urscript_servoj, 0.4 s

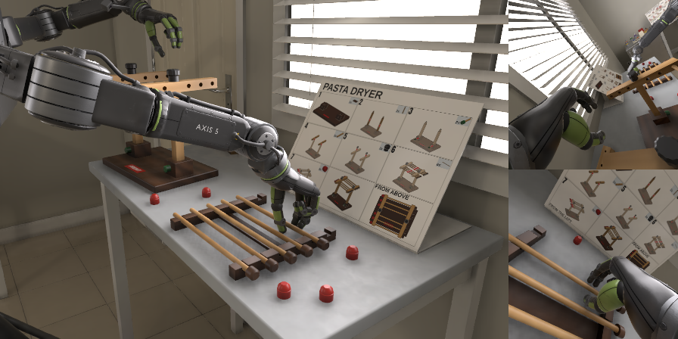R joints 76 54 -97 66 91 -33 -2, 609 -378 24, -1 0 -100, 97 25 -1, 23, tips 15 28 125, 23 65 126, 6 65 126, -10 40 66, -22 39 60. L joints 102 71 -86 102 125 -47 -30, 502 221 337, 24 -35 -91, -52 75 -42, 46, tips 15 -16 124, 23 -77 125, 6 -77 125, -10 -40 66, -21 -39 59. Torso joints 474. Base. Camera 257 -1054 401, 35 88 -33, 93 -37 0
servoj([1.3310, 0.9363, -1.6946, 1.1580, 1.5938, -0.5810, -0.0420]) # right
rq_move(194) # right
set_thumb([0.015, 0.028, 0.125]) # right
set_index([0.023, 0.065, 0.126]) # right
set_middle([0.006, 0.065, 0.126]) # right
set_ring([-0.010, 0.040, 0.066]) # right
set_little([-0.022, 0.039, 0.060]) # right
servoj([1.7789, 1.2325, -1.5023, 1.7880, 2.1750, -0.8265, -0.5317]) # left
rq_move(133) # left
set_thumb([0.015, -0.016, 0.124]) # left
set_index([0.023, -0.077, 0.125]) # left
set_middle([0.006, -0.077, 0.125]) # left
set_ring([-0.010, -0.040, 0.066]) # left
set_little([-0.021, -0.039, 0.059]) # left
set_torso([0.474])
set_base([0.000, 0.000, 0.0000])

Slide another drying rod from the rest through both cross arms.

servoj([1.3316, 0.9371, -1.6950, 1.1592, 1.5924, -0.5807, -0.0400]) # right
rq_move(220) # right
set_thumb([0.015, 0.034, 0.125]) # right
set_index([0.022, 0.063, 0.126]) # right
set_middle([0.005, 0.061, 0.126]) # right
set_little([-0.021, 0.039, 0.060]) # right
rq_move(132) # left
set_thumb([0.015, -0.017, 0.124]) # left
set_index([0.023, -0.078, 0.125]) # left
set_little([-0.021, -0.040, 0.058]) # left
set_base([0.000, 0.000, -0.0002])
